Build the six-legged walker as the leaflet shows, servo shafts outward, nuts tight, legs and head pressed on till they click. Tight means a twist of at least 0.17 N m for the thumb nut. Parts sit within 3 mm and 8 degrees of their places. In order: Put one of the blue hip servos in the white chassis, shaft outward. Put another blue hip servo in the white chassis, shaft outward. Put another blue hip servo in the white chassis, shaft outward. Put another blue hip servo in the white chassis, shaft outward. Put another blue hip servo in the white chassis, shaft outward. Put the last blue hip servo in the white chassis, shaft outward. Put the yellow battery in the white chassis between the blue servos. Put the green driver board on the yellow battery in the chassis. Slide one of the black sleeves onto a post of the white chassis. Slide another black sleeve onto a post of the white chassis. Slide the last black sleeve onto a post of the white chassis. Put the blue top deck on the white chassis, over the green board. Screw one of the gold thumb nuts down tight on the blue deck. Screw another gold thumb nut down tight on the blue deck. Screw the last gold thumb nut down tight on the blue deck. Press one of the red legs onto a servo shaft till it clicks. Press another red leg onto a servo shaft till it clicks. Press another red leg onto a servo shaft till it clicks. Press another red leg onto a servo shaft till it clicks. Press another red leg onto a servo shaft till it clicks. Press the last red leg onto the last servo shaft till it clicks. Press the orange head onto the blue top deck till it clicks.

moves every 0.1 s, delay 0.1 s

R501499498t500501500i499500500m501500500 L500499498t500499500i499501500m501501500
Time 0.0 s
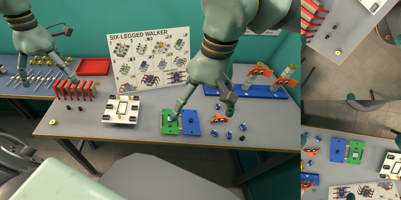C549 R529572310500600500409500542142t500418647i571541647m429541647e594524283 L420573343500600500591500458142t500582647i571459647m429459647e373520291 E525549

R501498498t500509500i492496500m508496500 Lt500491500i492505500m508505500
R501496498t500512500i490494500m510494500 Lt500488500i490506500m510506500
R501493499t500511500i491494500m509494500 Lt500489500i490505500m510505500
R501492499500499500500t500508499i491495499m509495499 Lt500492500i491505500m509505500
R503494500500497500500t500506500i491495500m509495500 Lt500494500i490505500m510505500
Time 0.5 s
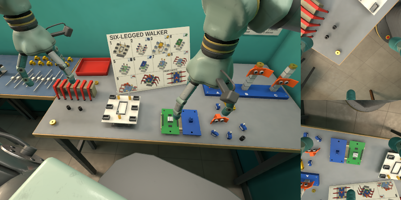C549 R530571310500600500409500542123t500431647i560535647m440535647e594523283 L420574343500600500591500458123t500569647i560465647m440465647e373520291 E525549

R506498500500495500500t500505500i491495500m509495500 Lt500495500i490506500m510506500
R509503501500492500500t500506500i490494500m510494500 Lt500495500i491506500m509506500
R512508502500489500500t500507500i490494500m510494500 Lt500493500i490506500m510506500
R514514503501486500500t500508500i490494500m510494500 Lt500492500i490506500m510506500
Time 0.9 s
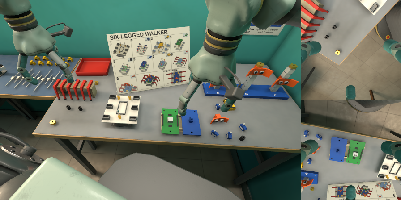C549 R531571311500600499407500537100t500438647i549528647m451528647e595523282 L420574343500600500591500458101t500562647i549472647m451472647e373520291 E525549

R516519504501484500500t500508500i490494500m510494500 Lt500492500i490506500m510506500
R518522504501483500500t500508500i490494500m510494500 Lt500492500i490506500m510506500
R519524505500483500500t500508500i490494500m510494500 Lt500492500i489506500m511506500
R519526505500482500500t500508500i489494500m511494500 Lt500491500i489506500m511506500
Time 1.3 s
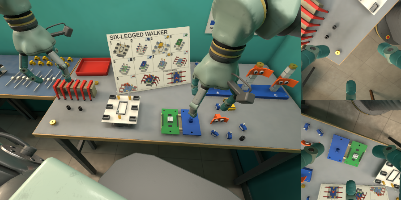C549 R537578313500600500402500519076t500448647i537521647m463521647e599526280 L420574343500600500591500458076t500552647i537479647m463479647e373520291 E525549

R519526505500482500500t500511500i489494500m511494500 Lt500489500i489506500m511506500
R519527504500482500500t500512500i489494500m511494500 Lt500488500i489506500m511506500
R519527504500482500500t500512500i490494500m510494500 Lt500488500i495503500m505503500
R519526505500482500500t500512500i495497500m505497500 Lt500487500i495503500m505503500
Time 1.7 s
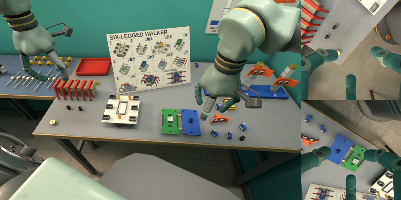C549 R543587315500600500400500499048t500461647i525514647m475514647e604531278 L420574343500600500591500458048t500539647i524486647m476486647e373520291 E525549

R519526505500482500500t500512500i496497500m504497500 Lt500487500i496502500m504502500
R519526505501482500500t500507500i498499499m502499499 Lt500495498i493504497m507504497
R519527505501482500500t500509496i485492493m515492493 Lt500485494i478513489m522513489
R519526505501482500500t500504500i499500500m501500500 Lt500494498i494504497m506504497
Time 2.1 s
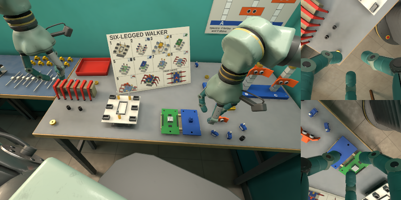C549 R549596317500600500402500478031t500474647i519511647m481511647e607536277 L420574343500600500591500458030t500526646i518489646m482489646e373520291 E525549

R519526505500482500500t500508497i491495496m509495496 Lt500486495i487508493m513508493
R518526505500482500500t500516494i484490490m516490490 Lt500504504i512493506m488493506
R519527505500482500500t500500501i501500500m499500500 Lt500505503
R519527505501482500500i510506505m490506505
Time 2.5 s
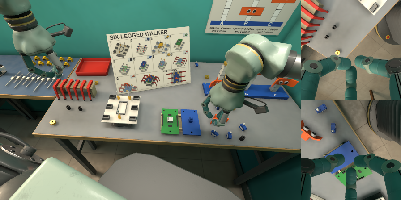C549 R555605319500600500409500459002t500487642i506503640m494503640e610540275 L420574343500600500591500458013t500518644i511494643m489494643e373520291 E525549

R519526505501482500500 Lt500503501
R519526504500483500500
R518526505500483500500
R517525504500484500500 L500498498
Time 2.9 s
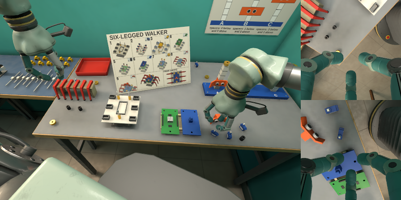C549 R561614321500600500419500441026t500479646i518511647m482511647e612544273 L420574343500600500591500458030t500523647i520489647m480489647e373520291 E525549

R516524504501485500500
R514521503501487500500
R511518502501489500500
R508514501500492500500
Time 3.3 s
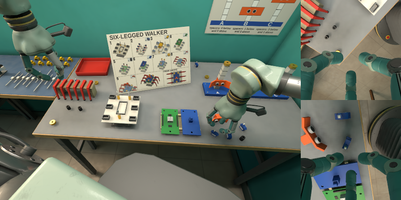C549 R566622323500600500430500428027t500478646i519511647m481511647e613548272 L420573343500600500591500458030t500523647i520489647m480489647e373520291 E525549

R505510500
R503506500500498500500
hold
hold
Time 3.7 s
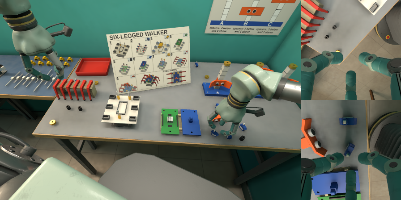C549 R567626323500600500434500425027t500478646i519511647m481511647e613550272 L420573343500600500591500458030t500523647i520489647m480489647e373520291 E525549

hold
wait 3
R500498497 L501497497
R501497497
hold
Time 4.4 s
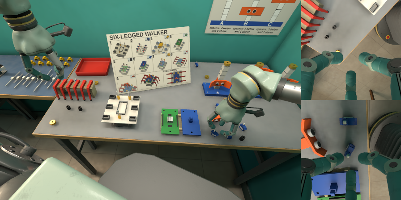C549 R567626323500600500434500425027t500478646i519511647m481511647e613550272 L420573343500600500591500458030t500523647i520489647m480489647e373520291 E525549

L500498497
hold
R500499499
hold
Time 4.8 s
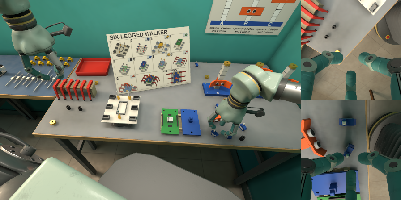C549 R567625323500600500434500425027t500478646i519511647m481511647e614550272 L420573343500600500591500458030t500523647i520489647m480489647e373520291 E525549

R499503499
R498511499
R498520499
R498528499
R499530499
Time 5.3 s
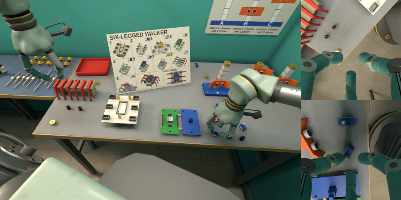C549 R567631323500600500434500425027t500478646i519511647m481511647e613553273 L420573343500600500591500458030t500523647i520489647m480489647e373520291 E525549

R499525499
R500516499
R500508499
hold
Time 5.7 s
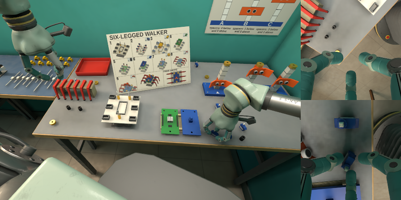C549 R566638323500600500434500425027t500478646i519511647m481511647e612558273 L420573343500600500591500458030t500523647i520489647m480489647e373520291 E525549

hold
hold
Rt500503500i497498500m503498500
Rt500505500i496497500m504497500
Ri495497500m505497500
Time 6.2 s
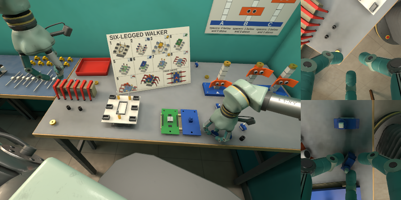C549 R566638323500600500434500425023t500481646i517510647m483510647e612558273 L420573343500600500591500458030t500523647i520489647m480489647e373520291 E525549

Rt500505500i495497500m505497500
Rt500501500i495497500m505497500
Rt500499500i495497500m501499500
Ri494496499
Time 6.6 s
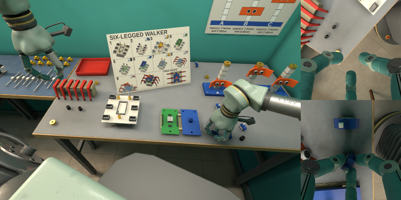C549 R566638323500600500434500425016t500482647i512508648m487508648e612558273 L420573343500600500591500458030t500523647i520489647m480489647e373520291 E525549

Rt500505498i496497497m505497497
Rt500510496i494496495m509494495
Rt500513495i493494494m512493493
R500498498m508493495
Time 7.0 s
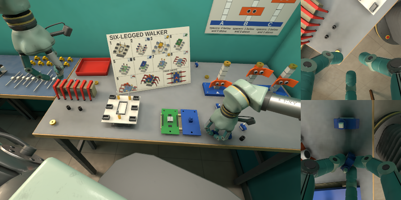C549 R566638323500600500434500425009t500483647i508507645m492507645e612558273 L420573343500600500591500458030t500523647i520489647m480489647e373520291 E525549

R501492497t500510496i493493496m507493496
R502485496500501500500m504493497
R508473487500506500500
R514463475500512500500
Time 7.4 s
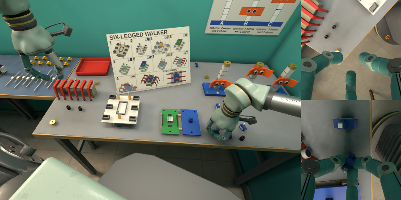C549 R567635322500600500433500426008t500483647i507507645m493507645e613556272 L420573343500600500591500458030t500523647i520489647m480489647e373520291 E525549

R523456462501518500500
R528453452500523500500m506494496
R532454447500526500500
R533454445499527500500
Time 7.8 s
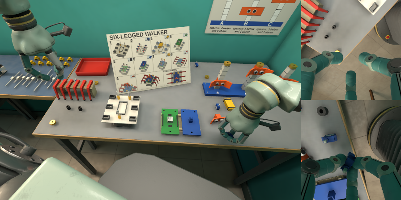C549 R575620309500600501418500443008t500483647i507506645m493507645e624548259 L420573343500600500591500458030t500523647i520489647m480489647e372520291 E525549

R533455444500527500500
R533455444499527500500
R532456443499527500500
R532456444499527500500
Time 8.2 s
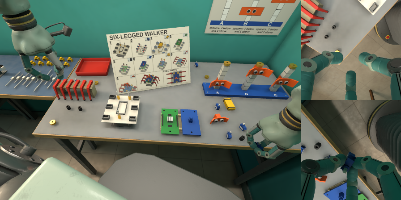C549 R586606291500600501404500471008t500483647i507506645m493507645e634541240 L420573343500600500591500458030t500523647i520489647m480489647e372520291 E525549

R532456445499527500500
R531458447499526500500
R526464455499522500500
R520473465499517500500
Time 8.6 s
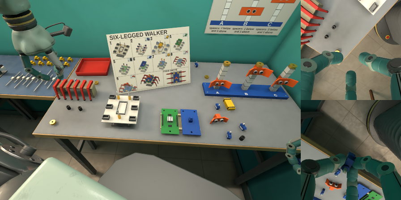C549 R596592274500600501400500500008t500483647i507506645m493507645e639536218 L420573343500600500591500458030t500523647i520489647m480489647e372520291 E525549

R512483479499510500500
hold
hold
hold
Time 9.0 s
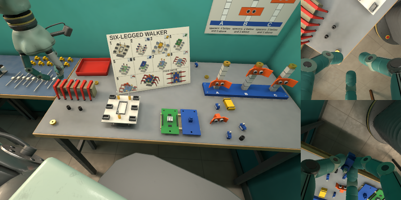C549 R598588269500600500400500509008t500483647i507506645m493507645e639536212 L420573343500600500591500458030t500523647i520489647m480489647e372520292 E525549

hold
R500499498
hold
L500499498
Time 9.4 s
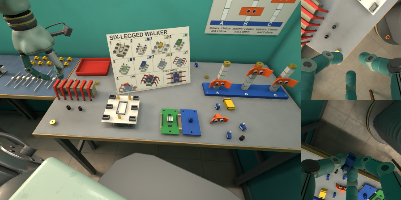C549 R598588269500600500400500509008t500483647i507506645m493507645e639536212 L420573343500600500591500458030t500523647i520489647m480489647e372520291 E525549

L500501497500499499500
L500502496500498498500
L500504495499497497500
L500505494499496497500
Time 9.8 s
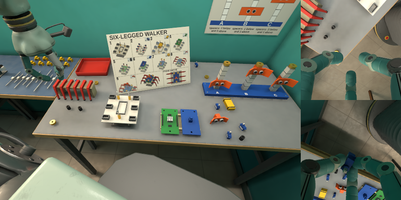C549 R599588269500600500400500509008t500483647i507506645m493507645e639536212 L420574342502600500591498459030t500523647i520489647m480489647e372522291 E525549

L501508493498496496500
L503509492498496495500e494520500
L505511492498495494500e494524501
L508512492497495493500e494526502
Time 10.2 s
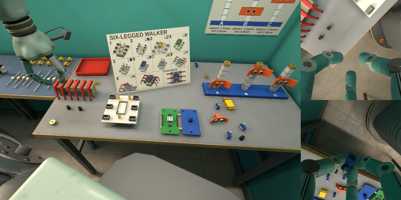C549 R599588269500600500400500509008t500483647i507506645m493507645e639536212 L421577340507600498593492464030t500523647i520489647m480489647e370527290 E525549

L511513491497495493500e496529505
L515513491496496493500e498529508
L519513491496497493500e500531511
L522512492496498493500e502531514
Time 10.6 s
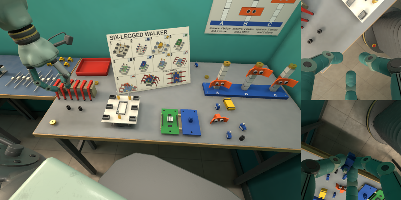C549 R599588269500600500400500509008t500483647i507506645m493507645e639536212 L426582338515599494594483469030t500523647i520489647m480489647e369536292 E525549

L526511493496499493500e505531518
L530509494496499494500
L533507493496501495500
Re499500501 L535504494497502496500e515524528
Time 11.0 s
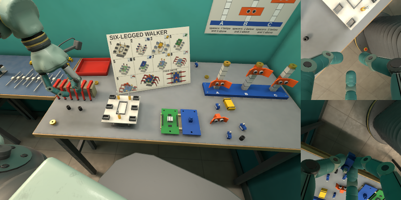C549 R599588269500600500400500509008t500483647i507506645m493507645e639536212 L435585336523597490593475471030t500523647i520489647m480489647e371545298 E525549

L536501494498503497500e518520531
Re500501501 L537498494498503499500e520513531
L537496494499504500500e523507534
Re500501501 L536493494500505502500e525502533
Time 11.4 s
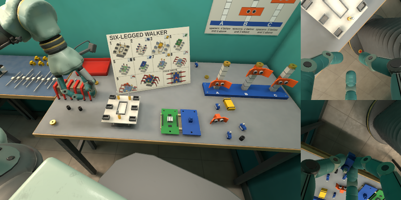C549 R598588269500600500400500509008t500483647i507506645m493507645e639536212 L447586334524596486591473469030t500523647i520489647m480489647e376551307 E525549

L534491494501505503500e525497533
L531489494502505504500e526493531
Re500498500 L527488494502504505500e526488528
L524487494503504506500e525484525
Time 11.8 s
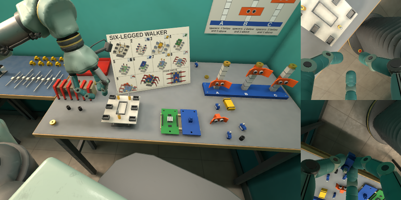C549 R598589269500600500400500509008t500483647i507506645m493507645e639536212 L458583333519597487590477463030t500523647i520489647m480489647e384549317 E525549

L521486494504503507500e524481523
L518485494505503507500e523479520
L515485495506502507500e522477517
L512487495506502507500e521476514
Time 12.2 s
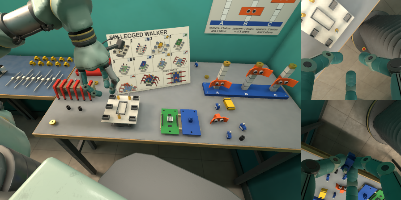C549 R598588269500600500400500509008t500483647i507506645m493507645e639535212 L464579331511599491590486459030t500523647i520489647m480489647e392542324 E525549

L509488496505501507500e517477511
L507489497505501506500e516480509
L505490497504500505500e513481506
L504491498504500504500
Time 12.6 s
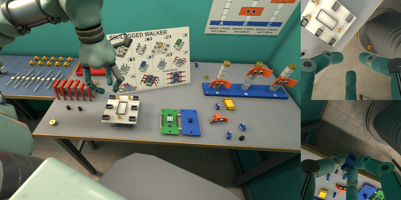C549 R598589269500600500400500509008t500483647i507506645m493507645e639535212 L466575331504600497590495458030t500523647i520489647m480489647e397535326 E525549

L503492498503500504500
hold
L500497498
L500498499501500500500
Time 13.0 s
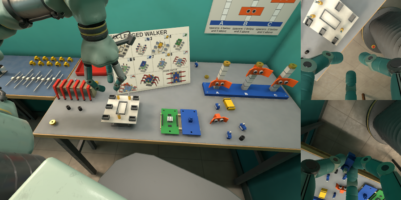C549 R598588269500600500400500509008t500483647i507506645m493507645e639535212 L467573330500600499591500458030t500523647i520489647m480489647e399532328 E525549

L499498499501500500500
hold
hold
L500499499
hold
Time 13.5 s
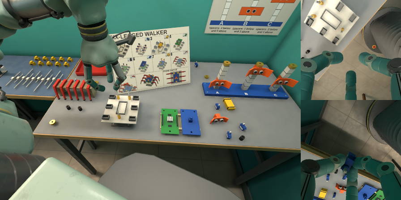C549 R598588269500600500400500509008t500483647i507506645m493507645e639535212 L467573330500600500591500458030t500523647i520489647m480489647e399532327 E525549

hold
hold
hold
L499499500
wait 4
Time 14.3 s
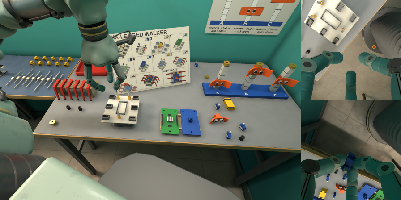C549 R598588269500600500400500509008t500483647i507506645m493507645e639535212 L467573331500600500591500458030t500523647i520489647m480489647e399532327 E525549

B501499505
B502497515
L500499499 B503494528
B504492540
B506490552
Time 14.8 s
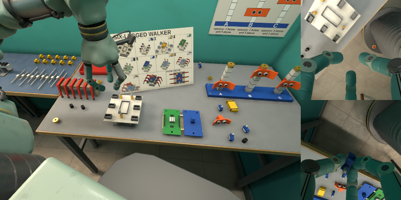C549 R598588269500600500400500509008t500483647i507506645m493507645e640535214 L467573331500600500591500458030t500523647i520489647m480489647e398532326 E525549

B508488562
B509486570
B509485576
B510484581
